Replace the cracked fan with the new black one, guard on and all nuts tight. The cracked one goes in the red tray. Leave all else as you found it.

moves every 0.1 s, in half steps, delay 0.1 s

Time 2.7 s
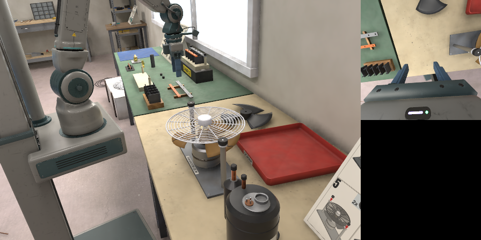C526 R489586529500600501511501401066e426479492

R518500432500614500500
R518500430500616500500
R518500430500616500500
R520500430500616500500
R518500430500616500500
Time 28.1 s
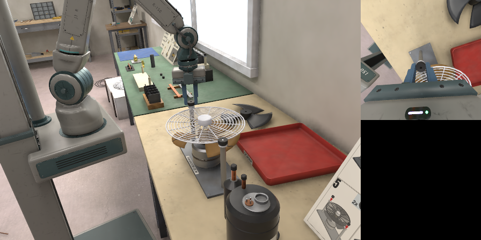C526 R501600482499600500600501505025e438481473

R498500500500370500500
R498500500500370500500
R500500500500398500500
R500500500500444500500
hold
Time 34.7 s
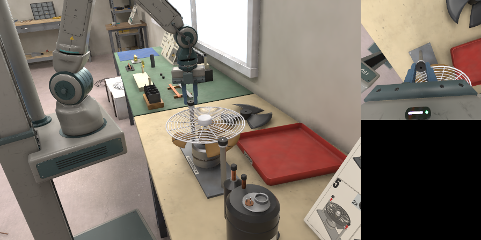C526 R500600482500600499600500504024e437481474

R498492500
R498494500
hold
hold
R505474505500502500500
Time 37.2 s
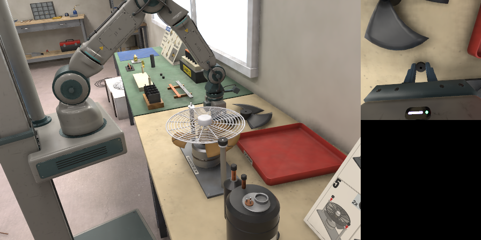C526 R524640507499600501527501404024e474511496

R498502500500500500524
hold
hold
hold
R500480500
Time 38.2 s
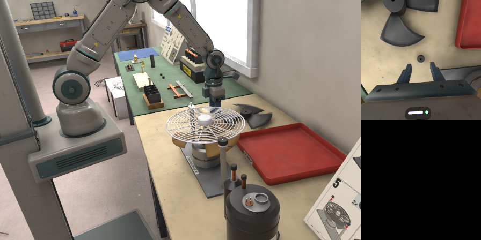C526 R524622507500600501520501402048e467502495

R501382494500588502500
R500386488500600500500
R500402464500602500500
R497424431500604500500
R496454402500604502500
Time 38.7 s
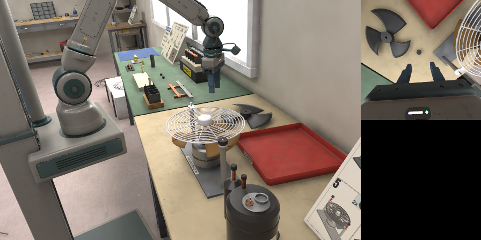C526 R525594501501600501438501421048e450490495

R494478390500606502500
R493494383500604502500
R495500384500604500500
R493500383500604500500
R493500385498604500500
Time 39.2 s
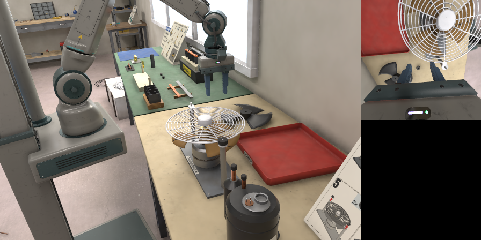C526 R524591475501600501400501492048e449488491

R493500383498604500500
R493502383498604500500
R493502383500604500500
R493502383500604500500
R495500384500602500500
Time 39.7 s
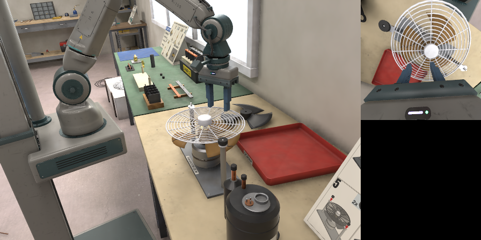C526 R523591445501600500432501573048e455491487

R495500386500598500500
R496500394498582500500
R498500406498558500500
R498504429500534500500
R498514451500518500500
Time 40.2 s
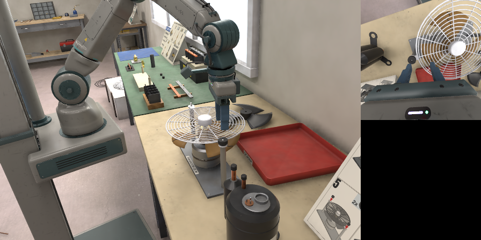C526 R522591418501600499495501600048e466498480

R498518473
hold
hold
hold
hold
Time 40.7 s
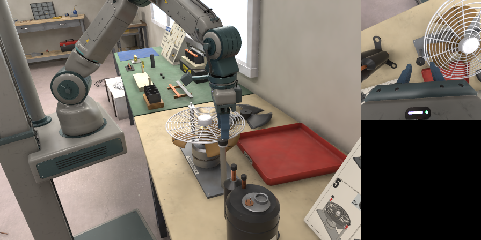C526 R521593413500600499500501600048e469501477

R496518499500500500494
R494534499
R494540499
R498530500
R498518500
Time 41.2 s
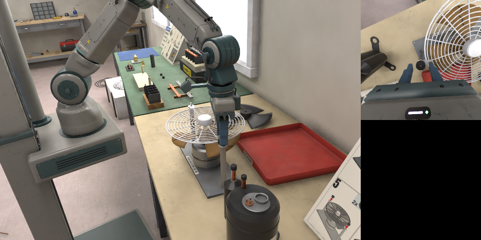C526 R520599413500600499499501600042e470503476

hold
hold
hold
R500500500500500500472
hold
hold
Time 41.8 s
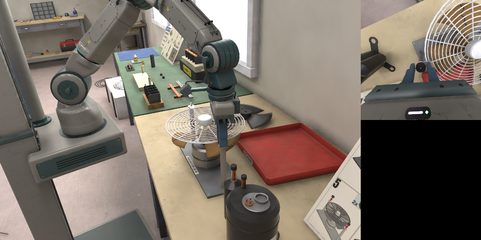C526 R520601413500600499500501600024e471503476

hold
R500500500500476500500
R500500500500432500500
R500500500500396500500
R500500502500382500500
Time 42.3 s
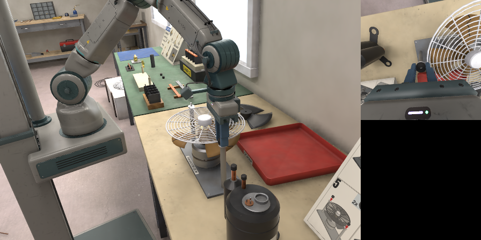C526 R520601413501600499471501596024e470502474

R500500502500382500500
R500500502500382500500
R499500504500380500500
R497500504502380500500
R497498504502380500500
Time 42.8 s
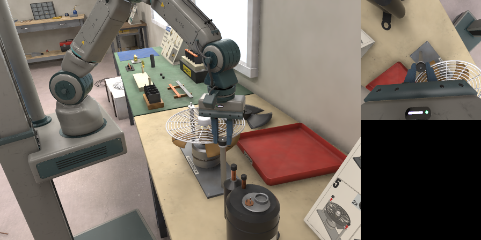C526 R521601414501600500401501515024e464498465

R495498503502382500500
R495498503502382500500
R495498503502382500500
R495498503502380500500
R493498503502380502500
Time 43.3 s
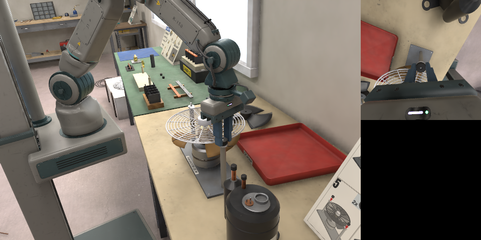C526 R521601415501600501436501423024e460495457

R493498503500382502500
R493498503500382502500
R493500503500382502500
R492500501500380502500
R492500501500380502500
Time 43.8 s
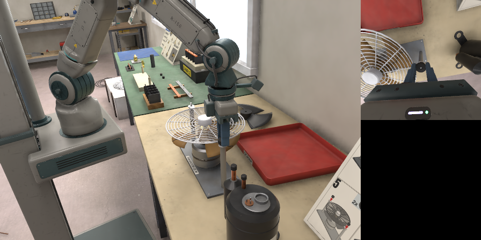C526 R520601415500600501523501403024e456495452

R494500499500382502500
R494500499500382502500
R494500499500382502500
R494500497500382500500
R494500497498382500500
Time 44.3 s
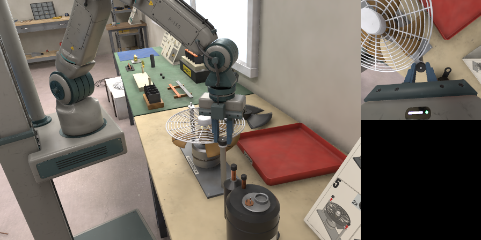C526 R519601414499600500595501469024e453495445

R496500497498382500500
R496500497500382500500
R496500497500406500500
R499500496500448500500
hold
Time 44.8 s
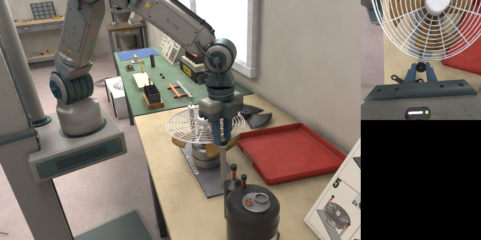C526 R519601413500600499581501558024e449495437

hold
hold
R499500496500502500515
R499500496500502500510
R498500498
hold
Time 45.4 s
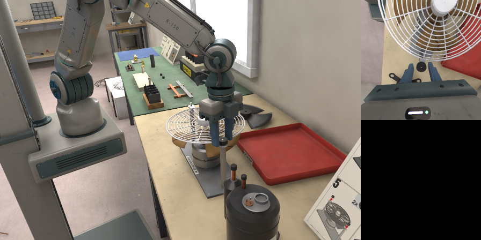C526 R519601413500600499581501559034e449495437

R500500502500528500500
R500500500500574500500
R500500500500612500500
R500498502500628500500
R500500500500630500500
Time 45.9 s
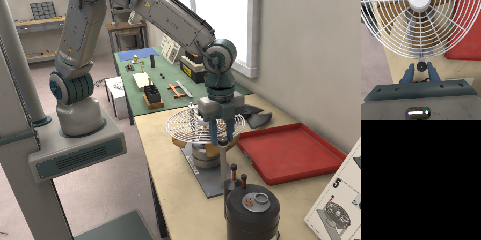C526 R519601413499600500598501520034e450495440

R500500500500630500500
R502500500500630502500
R500500500500630502500
R500500500500630500500
R500500500500630500500
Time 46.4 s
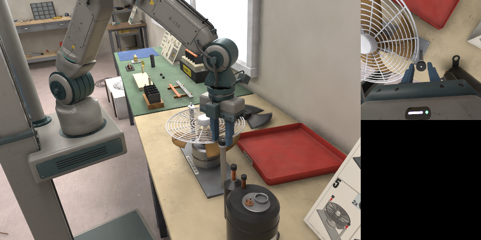C526 R519601414499600501551501414034e455494450

R500500502500630500500
R500500500500630500500
R500500500500630500500
R500500500500628500500
R500500502500628500500
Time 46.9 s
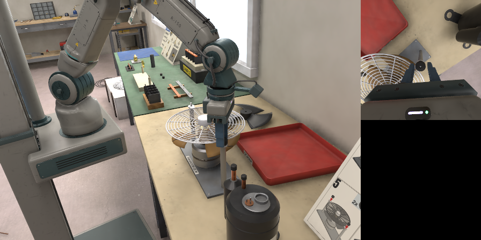C526 R520601415500600501454501411034e459495456

R500500500500630500500
R500500500500630500500e516506525
R500500500500630500500
R500500500500630500500
R500500502500630500500
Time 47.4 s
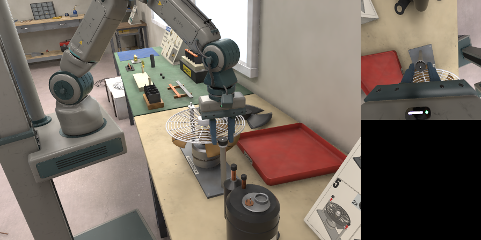C526 R521601414501600500401501513034e464497465

R500500502500628500500
R498500500500628500500
R498500498500630500500
R500500500500630500500
R502500500500604500500
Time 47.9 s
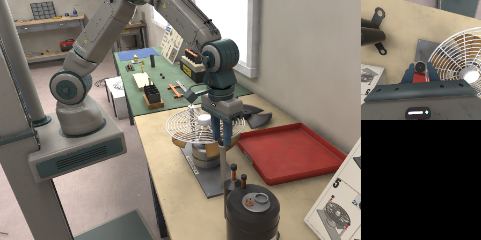C526 R520601413501600499458501591034e468500472

R500500500500556500500
hold
R500500500
hold
hold
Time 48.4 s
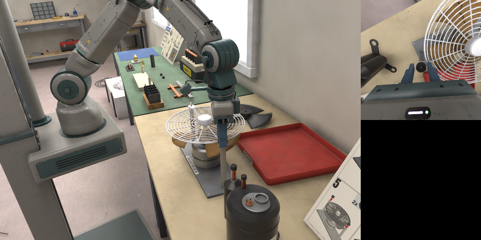C526 R520601413500600499504501600034e471503476

hold
R500500500500500500480
hold
hold
hold
R500500500500472500500
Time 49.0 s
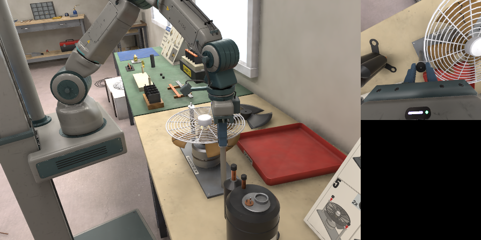C526 R520601413500600499504501600025e471503476

R500500500500424500500
R500500502500386500500
R500500502500374500500
R500500502500372500500
R498500502500370500500
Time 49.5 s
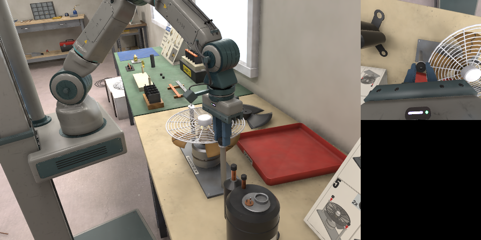C526 R521601413501600499442501582025e468500471

R498500502500370500500
R497500504500370500500
R497500504502370500500
R497500504502370500500
R495500503502370500500
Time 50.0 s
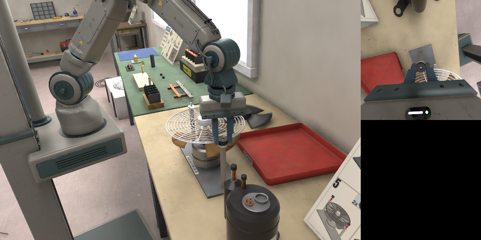C526 R521601414501600500401501484025e462496462

R495500503502370502500
R493500503500370502500
R493500503500370502500
R493500503500370502500
R494500501500370502500
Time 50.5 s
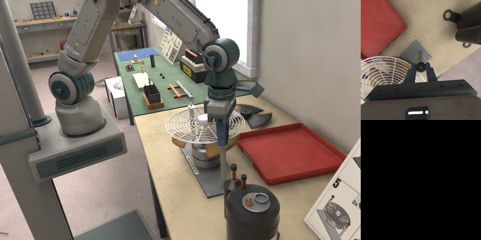C526 R520601415501600501472501404025e458494454

R494500501500370502500
R494500501500370502500
R494500499500370502500
R494500499500370502500
R494500499500370502500
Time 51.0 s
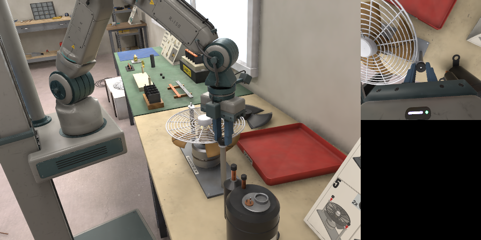C526 R519600414499600501581501442025e453494445

R494500499500372500500
R496500497500372500500
R496500497500370500500
R496500497498396500500
R498500498498444500500
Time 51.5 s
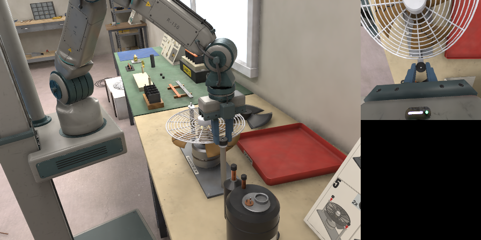C526 R519600413499600499588501547025e449495437

hold
R498500498
hold
R498500498500502500514
R498500498500502500510
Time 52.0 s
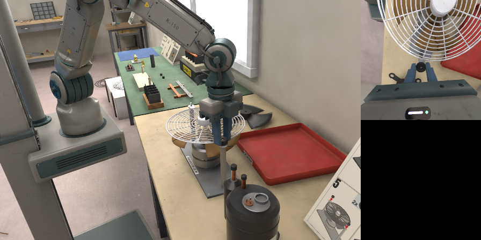C526 R519600413500600499581501559024e449495437

hold
R500500500500500500500
R500500502500508500500
R500500500500550500500
R500500500500596500500
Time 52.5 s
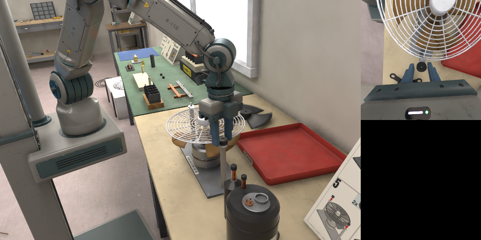C526 R519600413500600499583501555034e448495437

R500498500500624500500
R500498500500628500500
R500500500500630500500
R500500500500630500500
R500500502500630500500
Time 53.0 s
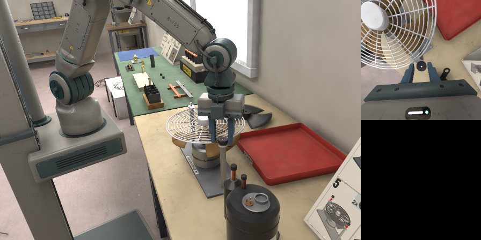C526 R519600414499600500583501445034e453494446

R500500502500630500500
R500500502500630500500
R500500500500630500500
R500500500502628500500
R500500500502628500500
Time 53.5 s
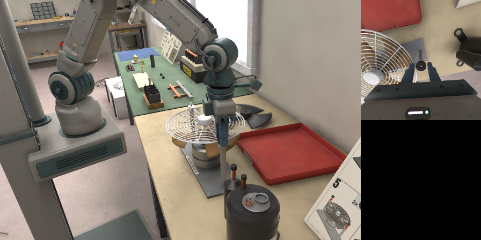C526 R519600415500600501487501401034e457494454

R500500500500630500500
R500500500500630502500
R500500500500630500500
R500500500500630500500
R498500500500630500500
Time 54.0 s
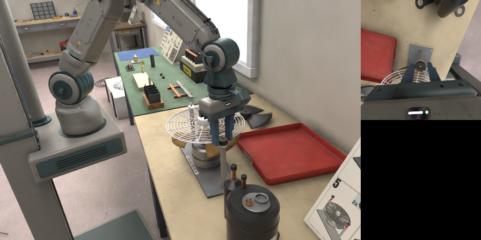C526 R520600415501600501409501459034e461496460

R500500500500628500500
R500500500500628500500
R500500500500630500500
R500500502500630500500
R500500500500630500500
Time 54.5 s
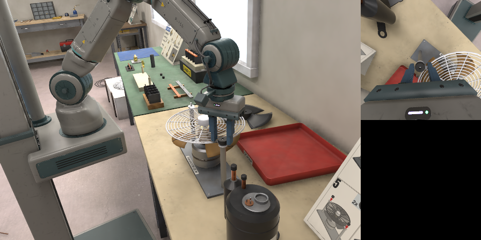C526 R521600414501600500423501564034e466498468

R500502500500630500500
R500500500500622500500
R500500500500580500500
R500500500
hold
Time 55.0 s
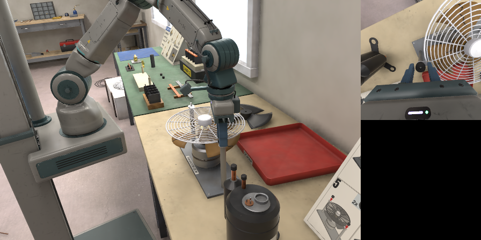C526 R520600413501600499503501600034e471503476

hold
R500500500500500500479
hold
hold
hold
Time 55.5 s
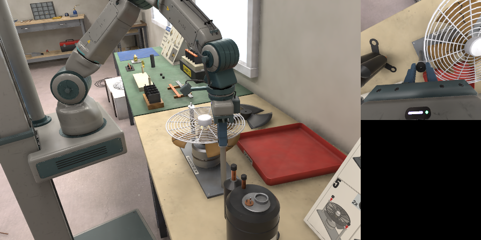C526 R520600413501600499504501600025e471503476

R500500502500472500500
R500500502500426500500
R500500502500386500500
R500500502500372500500
R500500502500368500500
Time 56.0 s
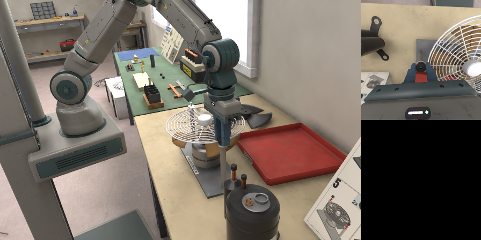C526 R521600413501600499452501588025e469501473

R498500502500368500500
R497500504500368500500
R497500504500368500500
R497500504500368500500
R495500503502368500500
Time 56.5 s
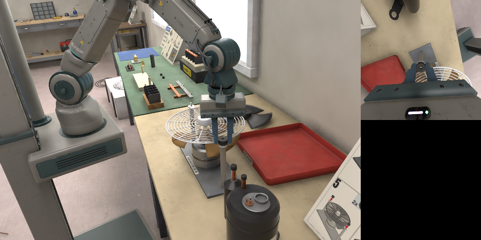C526 R521600414501600500400501496025e463497464

R495500503502368500500
R495500503502368502500
R495500503500368502500
R493500503500368502500
R493500503500370502500
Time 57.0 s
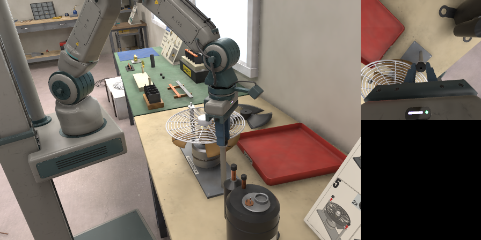C526 R520600415501600501471501404025e458495455

R493500503500370502500
R494500501500368502500
R494500501500368502500
R494500501500368502500
R494500501500368502500
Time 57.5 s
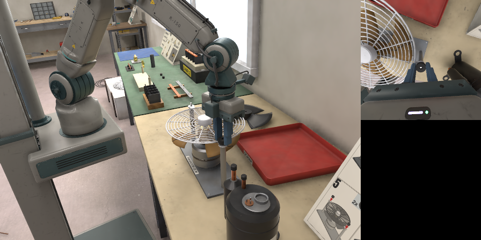C526 R519600414500600501565501424025e454494449

R494500499500368502500
R496500499500368500500
R496500499500368500500
R496500499500370500500
R498500500500396500500
